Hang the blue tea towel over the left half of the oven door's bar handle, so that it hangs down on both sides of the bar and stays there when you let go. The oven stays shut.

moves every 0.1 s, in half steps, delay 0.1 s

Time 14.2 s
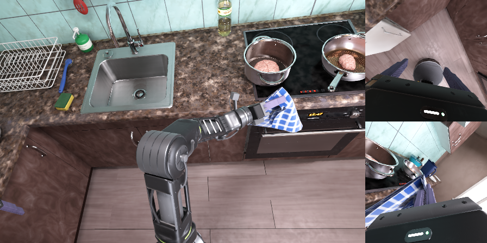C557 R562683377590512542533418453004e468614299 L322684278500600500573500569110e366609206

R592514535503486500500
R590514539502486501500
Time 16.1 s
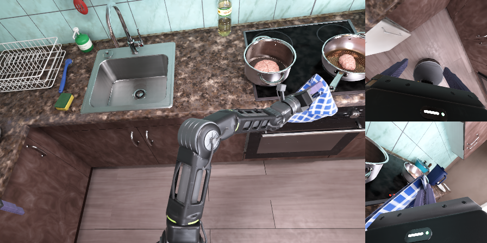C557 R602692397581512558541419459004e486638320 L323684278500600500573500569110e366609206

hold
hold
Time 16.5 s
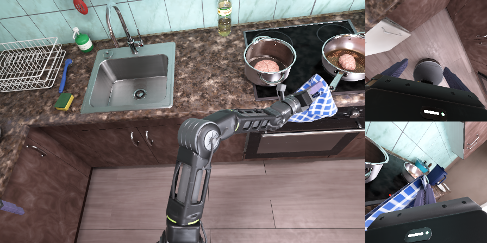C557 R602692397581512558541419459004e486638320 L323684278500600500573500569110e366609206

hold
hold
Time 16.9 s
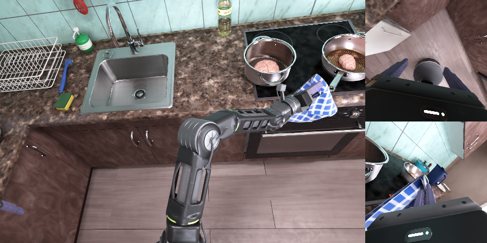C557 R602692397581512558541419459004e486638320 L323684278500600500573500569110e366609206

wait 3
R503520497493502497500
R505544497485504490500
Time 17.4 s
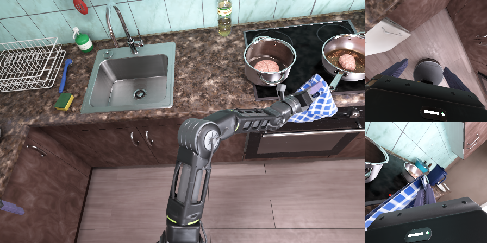C557 R602693397581512558541418460004e486638320 L323684278500600500573500569110e366609206

R507554498482506488500
R510552498482506488500
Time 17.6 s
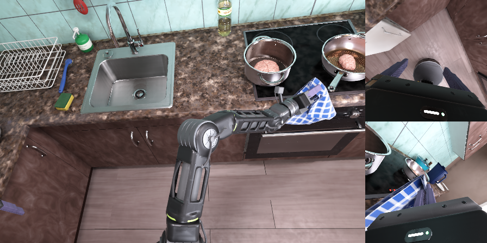C557 R603699397582513555537414465004e485642323 L323684278500600500573500569110e366609206

R511552496482506488500
R514552496482506488500
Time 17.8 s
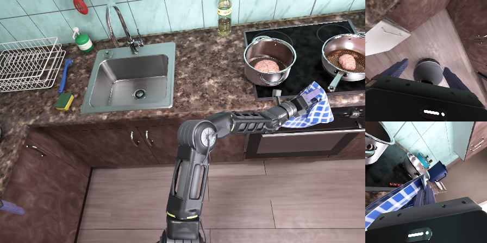C557 R604705397584513553532410471004e484649326 L323684278500600500573500569110e366609206

R512552497482504488500e488570524
R510552498482504488500
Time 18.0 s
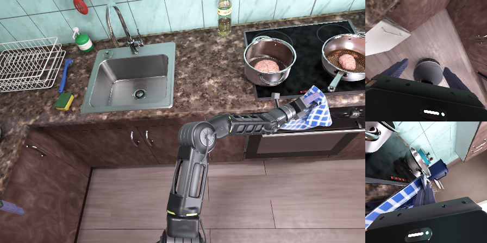C557 R606711397586513550527407477004e484656329 L323684278500600500573500569110e366609206

R505552497485504490500
R501554493488502493500
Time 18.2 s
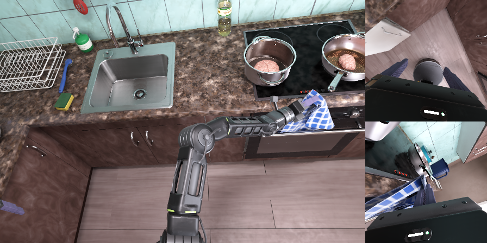C557 R606718397587512548523404483004e482664332 L323684278500600500573500569110e366609206

R492556491489500494500
R479556491493498497500
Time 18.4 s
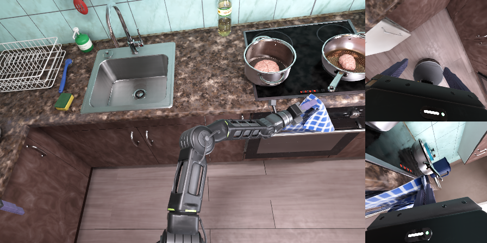C557 R606724396587512547520403487004e482669333 L323684278500600500573500569110e366609206

R468556489496496499500
R460556489497494500500e481526505
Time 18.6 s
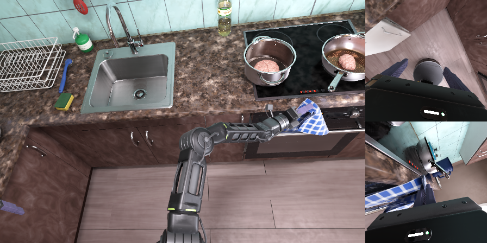C557 R603731396587513547520403490004e481673333 L323684278500600500573500569110e366609206

R457556486497492500500e476526504
R453558485499492502500
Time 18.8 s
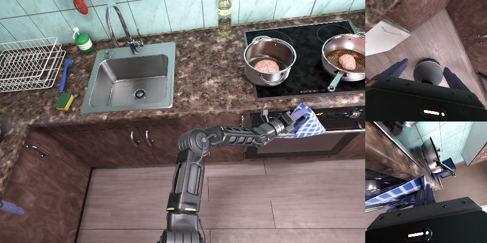C557 R599737394586514550520402491004e479676334 L322684278500600500573500569110e366609206

R453558482497492503500
R455554477497492503500
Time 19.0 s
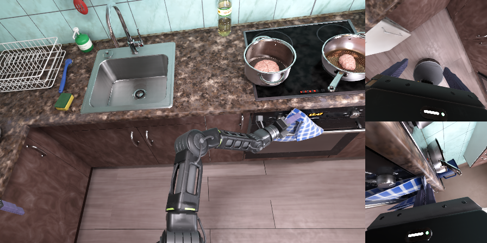C557 R593744393584515552521403493004e477679334 L323684278500600500573500569110e366609206

R458552466497490503500
R461546456496490502500
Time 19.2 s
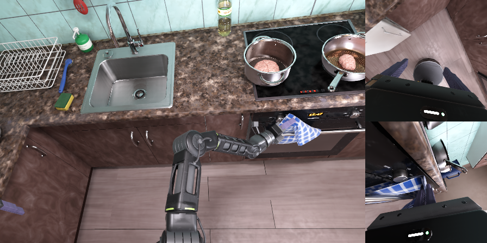C557 R588750390582516555523403494004e475680334 L323684278500600500573500569110e366609206

R465542444495488503500e484512500
R469540437492488504500
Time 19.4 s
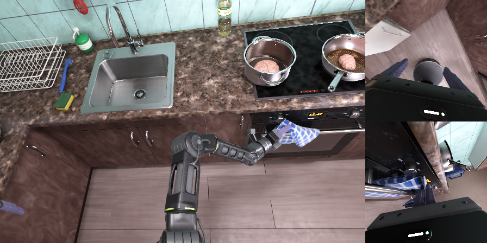C557 R584755385580518558524403497004e474681334 L323684278500600500573500569110e366609206

R473544438492488504500
R479552443492488504500
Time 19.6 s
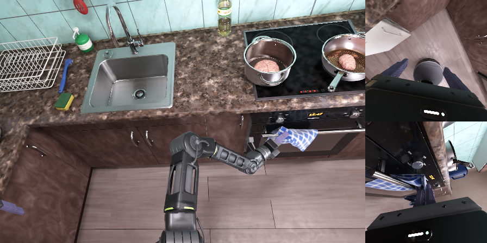C557 R581760378577521561525403501004e472682334 L323684278500600500573500569110e366608206

R485560452492488501500
R489568463492488501500e513554493
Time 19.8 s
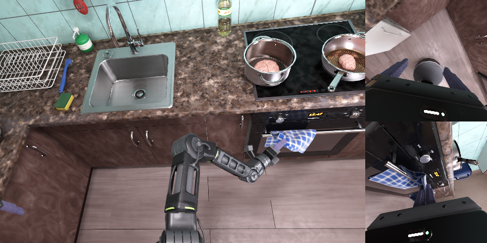C557 R579766372574524564526404505004e473685334 L322684278500600500573500569110e366608206

R493574474490490500500e512564489
R495576483490490500500e514562486
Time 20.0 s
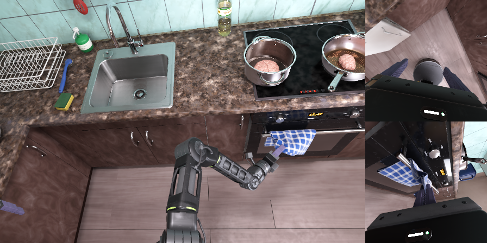C557 R578775369571526566526404510004e475691333 L323684278500600500573500569110e366609206

R497574495490492500500e518554484
R498570506490492500500e517550483
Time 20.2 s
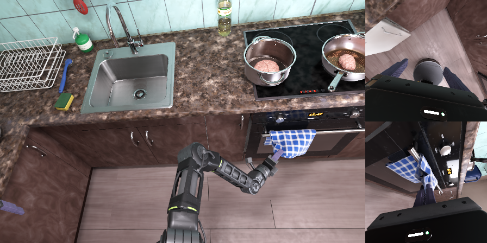C557 R577783368568528567525404514004e476698332 L323684278500600500573500569110e366609206

R501564518490492500500e517542483
R500562526492492501500e518542481
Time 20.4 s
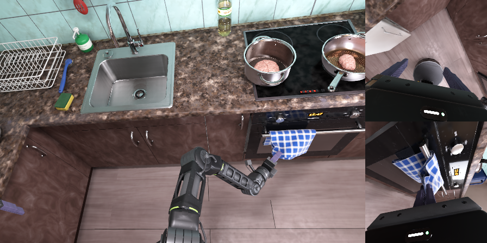C557 R577791369567530568524405518004e478704330 L323684278500600500573500569110e366609206

R499560530492494501500e516540480
R500554528492494501500e516536480
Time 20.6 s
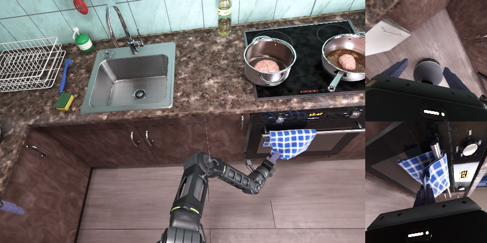C557 R577798373565532569524405522004e480709327 L323684278500600500573500569110e366609206

R499532517494496501500e513520487
Re505504497
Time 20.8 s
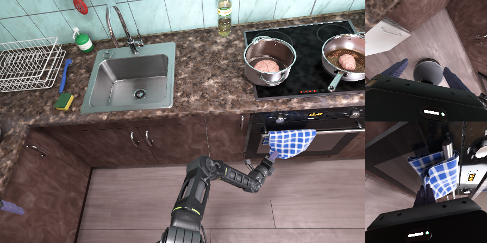C557 R577804376563534570523406525004e482714325 L323684278500600500573500569110e366609206

hold
hold
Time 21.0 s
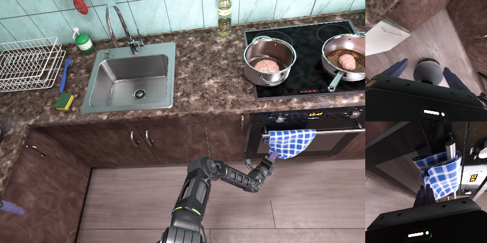C557 R577804376563534570523406525004e483714324 L323684278500600500573500569110e366609206

R501498498
hold
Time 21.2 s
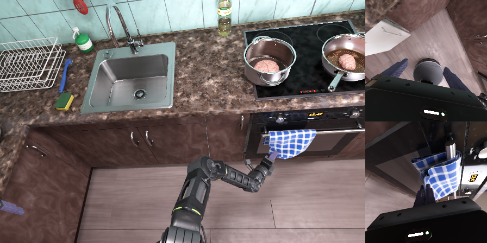C557 R577804376563534570523406525004e483714324 L322684278500600500573500569110e366609206

hold
hold
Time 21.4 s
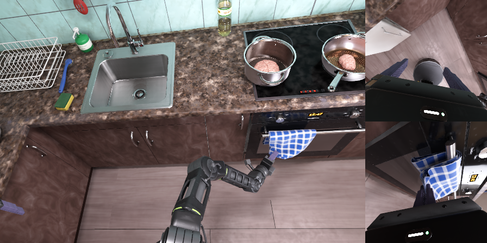C557 R577805376563534570523406525004e483714324 L323684278500600500573500569110e366609206

hold
hold
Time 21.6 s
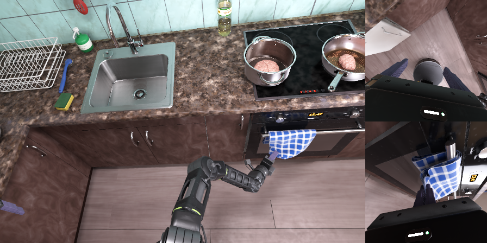C557 R577804376563534570523406525004e483714324 L323684278500600500573500569110e366609206

hold
hold
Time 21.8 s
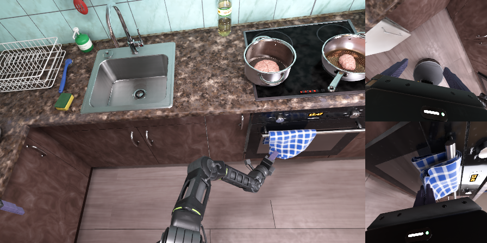C557 R577804376563534570523406525004e483714324 L323684278500600500573500569110e366609206

hold
hold
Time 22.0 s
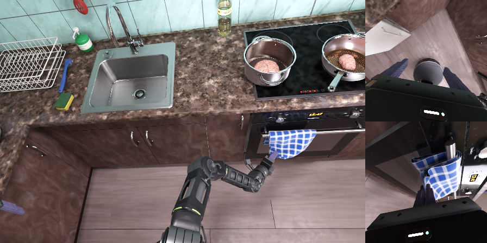C557 R577804376563534570523406525004e483714324 L323684278500600500573500569110e366609206

hold
hold
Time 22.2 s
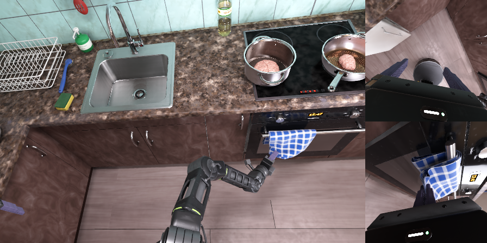C557 R577804376563534570523406525004e483714324 L323684278500600500573500569110e366609206

hold
R500502497500500500540
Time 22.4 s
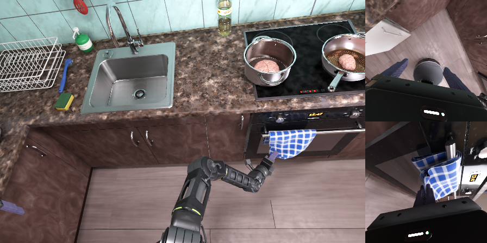C557 R577804376563534570523406525004e483714324 L323684278500600500573500569110e366609206

R500506497500500500540
R501506498500500500540
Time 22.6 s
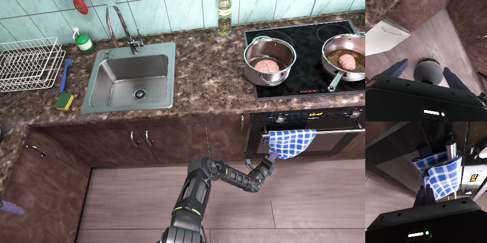C557 R577805376563534570523406525004e483715324 L323684278500600500573500569110e366609206

R500506497500500500540
R494508485500500500540
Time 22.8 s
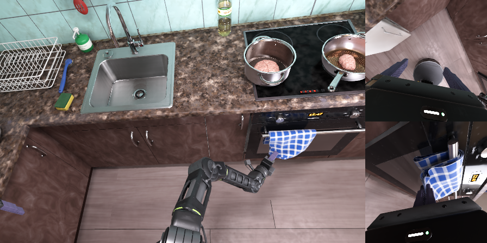C557 R577806376563534570523406525009e483715324 L323684278500600500573500569110e366609206

R487508474500500500540
R484506469500500500535
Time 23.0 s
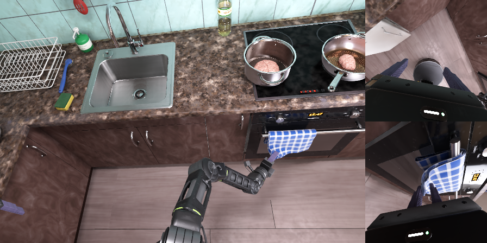C557 R576807374563534570523406525027e483716323 L323684278500600500573500569110e366609206

R483506463500500500528
R479504455
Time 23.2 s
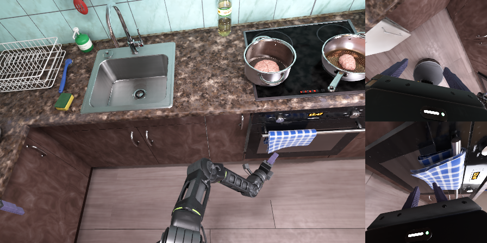C557 R575808371563534570523406525045e482716323 L322684278500600500573500569110e366609206

R474498449e476504504
R469492439e471504505
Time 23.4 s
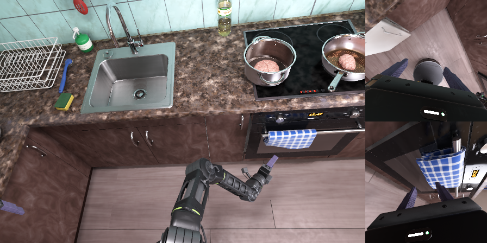C557 R572809366563535569523406526060e481716324 L323684278500600500573500569110e366609206

R468490431e472502503
R466488427e476504501
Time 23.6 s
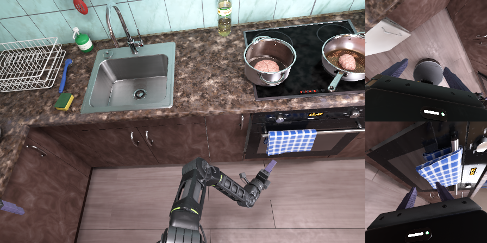C557 R568808358563535569523406526060e477717324 L323684278500600500573500569110e366609206

R467488430
R479492455
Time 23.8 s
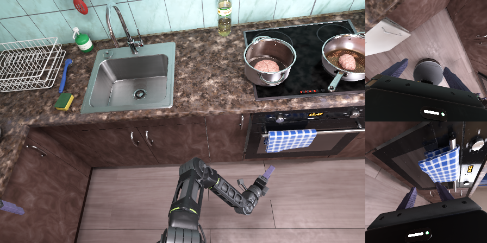C557 R564807350563535569523406526060e474717325 L323684278500600500573500569110e366609206

hold
R501500498
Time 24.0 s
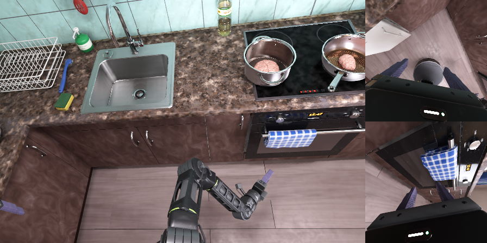C557 R563806347563535570523406526060e473717325 L322684278500600500573500569110e366609206

hold
hold
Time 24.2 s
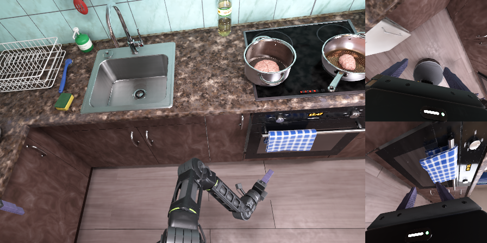C557 R563806347563535570523406526060e473717325 L323684278500600500573500569110e366609206

hold
R501498498
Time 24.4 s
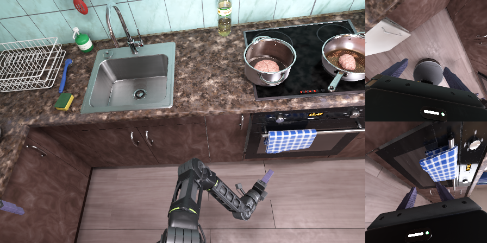C557 R563806347563534570523406525060e473717324 L322684278500600500573500569110e366609206

hold
hold
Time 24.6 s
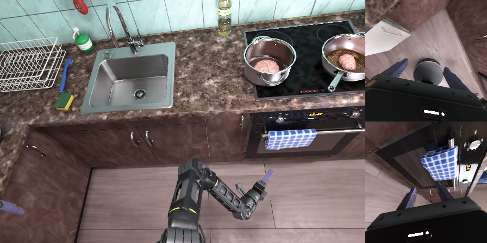C557 R563806347563534570523406525060e473717324 L322684278500600500573500569110e366609206

hold
hold
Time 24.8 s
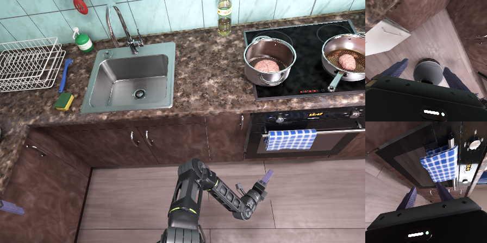C557 R563806347563534570523406525060e473717324 L322684278500600500573500569110e366609206

hold
hold
